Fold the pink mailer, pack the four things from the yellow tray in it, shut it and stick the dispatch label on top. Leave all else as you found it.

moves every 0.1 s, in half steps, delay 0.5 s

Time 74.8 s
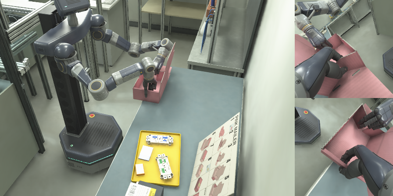C541 R503771567493593463519537591013t515533623i524560625m506560624r490542558l478542553e439733531 L511774619481597483545524586000t514458622i525449626m505445626r490457555l479457550e482764690

R502500502t501510498i499497499m500497499r500500502
R502500500t503524491i498489496m499490495r499500500
R502498498t503527489i498487495m499488494r500501498l500501498
R502498500t503524490i498486495m500490496
R504498499i498486495m500490496r500501497
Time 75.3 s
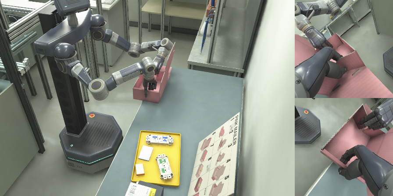C541 R503771567493593463519537591017t516530624i524561625m506563625r490541561l479540556e439733531 L511774620481597483545524586000t514458622i525449626m505445626r490457555l479457550e482764690

Rt503524490i498485495m500489496l500500498
Rt502525489i498484494m499488495
R502502500t502526487m499487494r500500499
R502500498504500499500
R501494496514500499500t502528486i496483492m499486493r500500499l501501499
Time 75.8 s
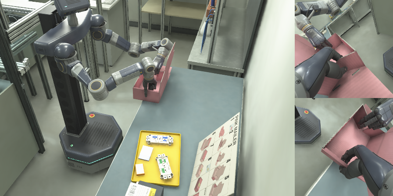C541 R503770567493593464519537591007t516537622i523559625m506558623r490542560l478540555e439733531 L511774620481597483545524586000t513458622i525449626m505445626r490457555l479457550e482764690

R500492492522500497500 L503540514
R500492492525500495500t503528486i496481492m499485492r500501499
R500494492527500494500t503530484i497479491m499483491
R502496491528502496500t503532483i498479491
R502498491524502497500t504533482m497483491r500499500
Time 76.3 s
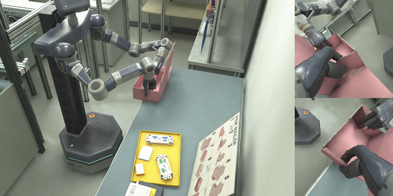C541 R503770567494594466519535592006t517538622i524559625m506558623r490542558l478540553e438733530 L511774620481597483545524586000t513458622i525449626m505445626r490457555l479457550e482764690

Rt504536480i501481491l500500499
R503496493
Rt504538479i502480491m499484491r500499499
hold
R503500493t503532483i502482492m500486492
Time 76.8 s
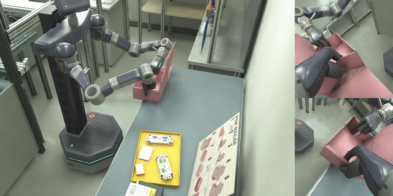C541 R503769567498599489519511598003t516538623i519556624m508556623r490544557l479541552e433740528 L511774620481597482545525586000t513457622i525449626m505445626r490457555l479457550e482765690

R503508495t501526487i500485493m502489494
R501516496502504502500t500522490i500487495m501491495e493504495
R501518496t498520492i500488496m499491496
R499524496t498518493i499491497m499493497
R501532496t497517493m500494497
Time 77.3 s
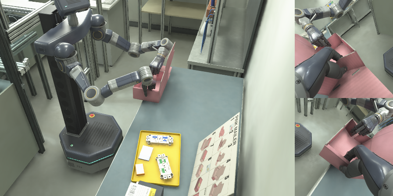C541 R503769566499600493519507598003t516538623i521557625m504555623r490544556l478541551e433741527 L511774620481597482545524586000t513457622i525449626m505445626r490457555l479457550e482765690

R501536494t501518493i498491496m500495498
Rt500517493
Rt500517494
Ri499492497
Rt500516494m499496498
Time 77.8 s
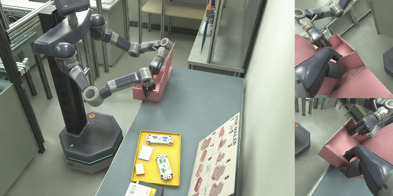C541 R503770566501600495520505598004t517537623i523556625m506555623r490544555l478541551e432742527 L511774620481597483545524586000t513457622i525449626m505445626r490457555l479457550e482764690

hold
hold
hold
R501538494
R501544494
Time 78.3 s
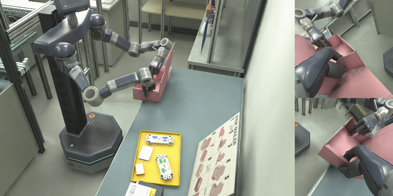C541 R503770567501600494520506598004t517536623i523556624m506554623r490544555l478541551e432742527 L511774620481597483545524586000t513457622i525449626m505445626r490457555l479457550e482764690

R498548492
R498550492
hold
Ri499494498m500498500
R498548490
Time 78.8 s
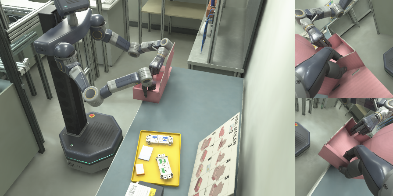C541 R503770567502600494520506598004t517535624i523555624m506554622r490543554l478541551e432742527 L511774620481597483545524586000t513457622i525449626m505445626r490457555l479457550e482764690

hold
hold
hold
hold
hold
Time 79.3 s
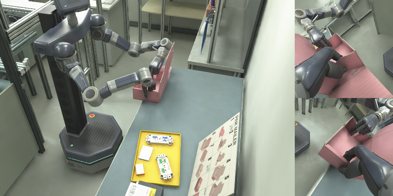C541 R503771567502600493519506598005t517534624i523554624m506553622r490543553l478541551e432743527 L511774620481597483545524586000t512457622i525449626m505445626r490457555l479457550e482764690

hold
R499522496501502504500t500509497i499497499m500499499r500500501 L503532512504498511500t504480491i496512495m500512494
R498500500500500502500t500499500i500499500m500499500 L502526510t501500500i500501500m500501500
R498490502502500500500t500498500i500501500m500501500 L502520508502498510500t500502500i500499500m500499500
R499480504t500497500i500502500m500502500r500500499 L501514506499498506500t500503500i500497500m499498500
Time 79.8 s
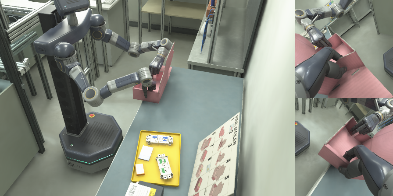C541 R503771567502600493519506598005t517534624i523554624m506553623r490543553l478541551e432743527 L511774620481597483545524586000t512457622i525449626m505445626r490457555l479457550e482764690

R499452504t500496500i500503499m500503499r500500499e505468495 L501508504t501502500i500496500m499496500
R502428508t499493500i500509499m500509500r500499502l500499501 L498496502499498506500t502507501i500489499m500492500r500501502l500501502
R507428523500506502500i500509501m500510502r500498506l501497503 L498460502499498504500t503518501i500476498m500486499r500502507l501503504
R513446542501512504500t498497500i500507501m500508502r500497506l501498505 L499422506497498503500t503527501i499473497m501480499r500501505l501502506e523458509
R518480553501516504500i500503501m500504502r500499507 L492420520490492502500t502524501i499476499m501480500r500501503l500501503e513468534
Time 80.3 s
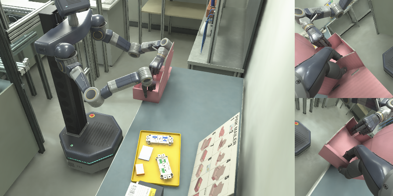C541 R503770567502600492519507598008t517533624i523556625m506555623r490543554l478541551e432743527 L511774620481597484545523586000t512460622i526447627m506444627r490457555l479457550e482765691

R520518557501518504500t499500501m501502501r500499503 L485444536484484501500t501513500i499488500r500500502l500500502e491504545
R512554538500512502500r500500502l500501503 L481474545480478500500l500500502
R503576514i500501500m500501500r500500502 L480494547477476499500m500498499r500500502
R498586500m500501500r500501503l500500503e485546499 L477502546477476499500r500500502
R498582498r500500502e485540499 L477504544478476501500l500500502
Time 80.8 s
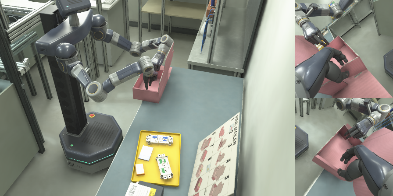C541 R505755572500600493523507597025t516526624i523566625m506565624r490541559l479539554e436733528 L511765621480596482544525586035t514478624i525427625m505429626r491459561l479460555e485761691

R498564498r500500502 L477506544475476499500r499500502
R498546498 L477508546475476499500l500501501
R498536500 L476512542477476499500r500500502
R496536499 L475520536478476501500r500500501
R497536495i501503502 L475534528478476501500
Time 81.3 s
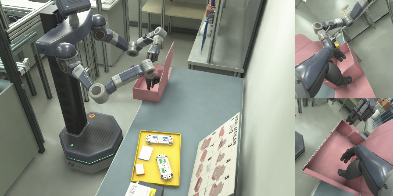C541 R508771580497600493532507595027t515526625i523568625m506568625r490541564l478539559e436743531 L507757632488590459524543587061t515491624i524415625m506416625r491460564l479460558e472774705

Rm500504502 L478544519477476499500
Ri502506503m500505502 L477548515477476499500
Ri502507503 L476550513477476499500
Rt499501499i502508503m500506502 L476552511478476501500
Ri502509503 L474552512480476500500
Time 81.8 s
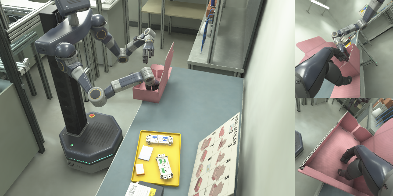C541 R508779580499600495532505595024t515526625i523564623m506565624r490540566l478539559e435747531 L501759642499579439507561579061t515491624i524415625m506416625r490460566l479461559e454787706

Ri502510503 L474556512479476498500
Ri502511503m500506503 L475562509479476498500
Ri502512503m500507503 L482578504484482499500
L493592495492490500500
Ri502513503 L500598490
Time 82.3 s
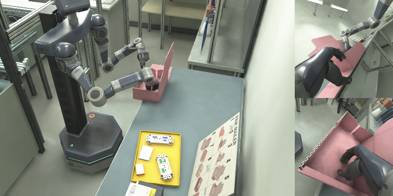C541 R509778581499600496532504595025t516525625i523563624m506566624r490540566l478539559e435747532 L495772647516564424490577563061t515491624i524415625m506416625r490460566l479461559e424799691

Rm501507503 L501592487500500502500
Ri502514503 L502558491
Ri502514504
Ri502515504
hold
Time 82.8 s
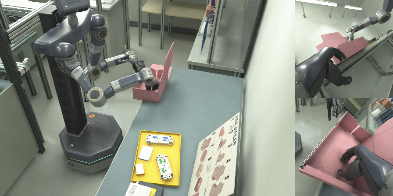C541 R508778580500600496532503595025t515526624i523565624m506567624r490540566l478539559e435747531 L490791649532550419480587546061t515491624i524415625m506416625r490460566l479461559e404797674

Ri502515503m500506503 L507500496
Ri502516503 L535500484500502500500
Ri503516502 L562500472
Rt500500501 L569492469
Ri503517502m500505502 L562480474502500498500
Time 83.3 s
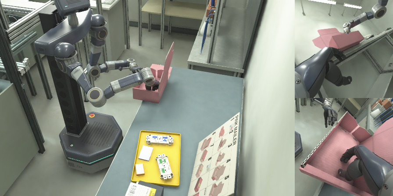C541 R508778580500600497532503595026t515526624i523565625m507568625r490540566l478539559e435747531 L490804647531550419480586546061t515491624i524415625m506416625r490460566l479461559e403797673

Ri503517502m500505502 L542460497
Ri503518502 L523442520502500500500
L512430526502502502500
L511426520503506503500
Ri503519502 L511426512502512502500m500497500
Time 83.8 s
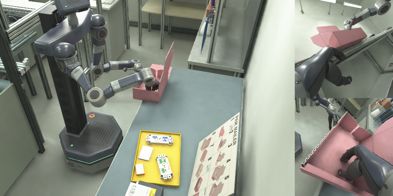C541 R508778580500600497532503595026t515526624i523566626m506569626r490540566l478539559e435747531 L501803642530550419481586546061t515491624i524415625m506416625r490460566l479461559e410799681

Rm500504502 L511428506502516500500
Ri503520501 L513428503500520500500m500497500
L513428501500522500500m500499500e571482552
L511430496500526500500m500501500
Ri503520502 L509434486500530500500
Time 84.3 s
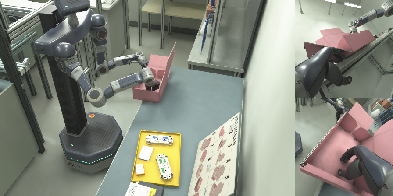C541 R508778580500600497532503595026t515526625i524566626m507569626r490540566l478539559e435747531 L507787645528552420482585549060t515491624i524415625m506417625r490460566l479461559e419799687

Ri503521502 L507448464500530502500
L507466445504530501500i500497500
Rm499503503 L506482433508528498500i500496501
Ri503522503 L506494431510526498500
L505500440516524499500
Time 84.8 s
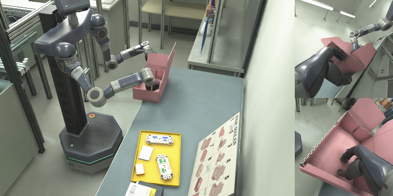C541 R508778580500600496532503595027t515526625i524566624m507569625r490540566l478539559e435747531 L509767646512553416492585553060t515491624i524417625m506415625r490460566l479461559e437795700

L505504448523522495500
L506508460527518494500
R498538498i503523502 L509510474529514492500
L510508481531512491500i500501500
L511508483529512492500i500502500m500499501e546452502
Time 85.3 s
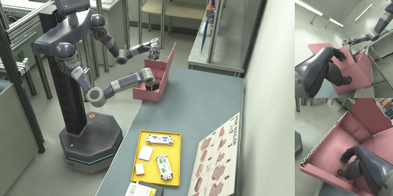C541 R508778580500600496532504595027t515526625i524567624m506569625r490540566l478539559e435747531 L510758632488558419508582557060t515491624i524416626m506416625r490460566l479461559e457787703

Rm500502503 L508506490517508494500e527470502
Ri504523502 L503504497506502499500
Ri504524502 L502502500
hold
L504504499504500499500t500495500i500502499m500504500
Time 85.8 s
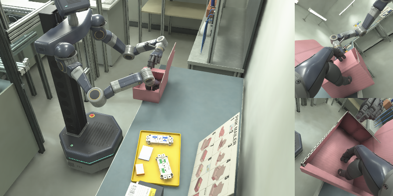C541 R508778580500600496532503595027t515526625i523567625m506569625r490540566l478539559e435747531 L511760623480577439524564573061t515491624i524413626m506416625r490460566l479461559e472775701

Rm500502502 L509508494515500495500t500487501i500510500m500512500
L515514486528498490500i500511500
L519516486534498488500t500501500i500512500m500513500
L519516486536500488500t499500499i500503499m500501499
Ri503524502 L516518488536500488500t499493499m499500499r500500499
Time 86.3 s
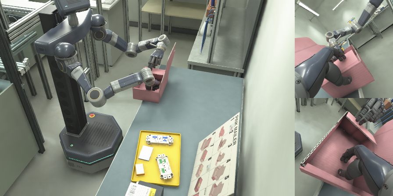C541 R508778580500600497532503595027t515526625i524567625m506568626r490540566l478539559e435747531 L512761622480582446528558577061t515491624i524415626m506415625r490460566l479461559e476771702

L513516493534500487500t500493499m499499499r500500498l500500499
L511516496534500487500t500492499i499503500m500504499l500500498
Rm499501501 L511518496536500488500t499495500i499505500m500505500r500500498e522456489
Ri503524501 L509518496536500488500
L508516498534500488500t499496500i500505500m500504500
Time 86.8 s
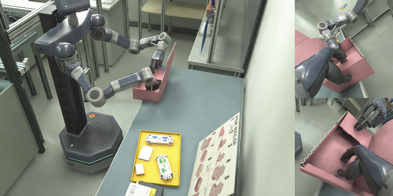C541 R508778580500600497532503595027t515526625i524567625m506568626r490540566l478539559e435747531 L515764620487594468532535588044t516486624i524428625m507426626r490460566l479461559e482762700

Rm500500501 L506514501534500488500t499496499i500505499m500504499
Ri503523501 L507514503536500486500t499495499i500505499m500504499
Rm500499501 L505514503536500486500t500495499i500503500m500503500
L505510503532500489500
L503506503519500494500i500502500m500502500
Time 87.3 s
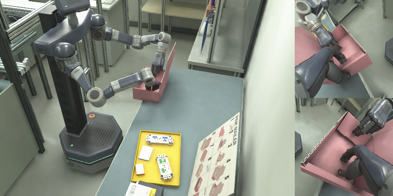C541 R508778580500600497532503595028t515526625i524568626m506569626r490540566l478539559e435747531 L518768620499600501534500594036t516479624i523428625m506428625r490460564l478461557e488751696

Lt500498500
L503506505502500500500
Rm500498500
hold
L504506507
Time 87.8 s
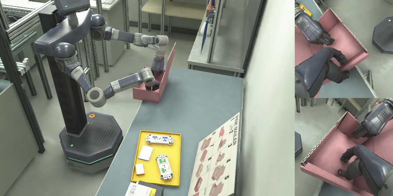C541 R508778580500600497532503595028t515526625i524568625m506569626r490540566l478539559e435747531 L519770621511594532532466588026t515473623i524432625m506432624r490460563l478461557e492742688

L504504511
Rm500498500 L505504513
Ri502522501 L507504515i499503500
Rm500497500
hold
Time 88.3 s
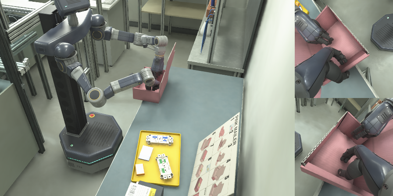C541 R508778580500600497532503595028t515526625i524568625m506569625r490540566l478539559e435747531 L519770621512593535532463587027t515474624i524432625m507431624r490460563l478461557e492741687

Ri502521502
L504504511500500500500
L505500513489500504500
L507496515479500509500
L508494517473500510500
Ri502520503m500499501 L505494513473498510500e490522531
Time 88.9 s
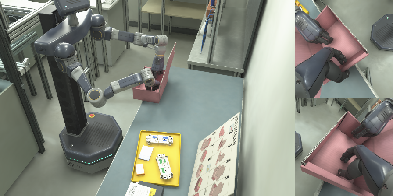C541 R508778580500600497532503595028t515526625i524569625m506568625r490540566l478539559e435747531 L520770622512593535532463587027t515472623i524431625m507430625r490460563l478461557e492741688

L504496509483498506500
hold
Ri502520502m500500501
R502502502500500500500m500501500 L502502502
hold
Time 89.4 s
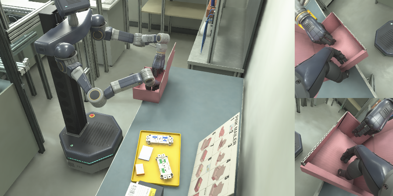C541 R508778580500600497531503595027t515526625i524568625m506567625r490540566l478539559e435747531 L520769623506598520533479592027t515471623i524429626m506429625r490460563l478461557e491745692

Lt500498500i500506499m500504500
Ri499496499 L497496503m500503500
R497504503i499492499 Lt500498500
Ri499489499 Lt500496499i500505499m500503499
Ri499487498 Lt500495499m500504499
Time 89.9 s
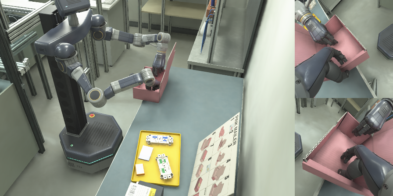C541 R509778579499600499532501595034t515526625i525582628m506567626r490540566l478539559e435747531 L521769623505599516533484593024t515471623i523432625m506433624r490460563l478461557e490747695

Ri499487498 Li499506499m500505499r500499499l501499499
R495514497494500501500i499489498 L497498503494500501500t501494499i499506499
R491530496490500502500i499493499 L495494507482500504500t501493498i499507498m499505498
R490540494489500504500i499494499m500501500 L495494507480500504500t501491497i499507498m499505498r500500499
Lt501490497i499508498m500506498l500500499
